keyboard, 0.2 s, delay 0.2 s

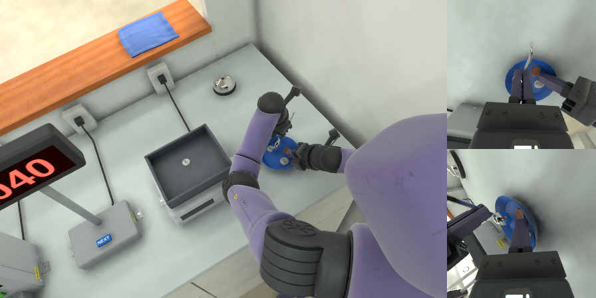R 78 808 460, -49 69 53, 56 72 -41, 0. L 53 769 512, 15 97 18, 68 3 -73, 2. Camera 827, -13 85 52, 99 15 0

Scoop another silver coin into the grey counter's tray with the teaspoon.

L> a1 f1 w1 x2
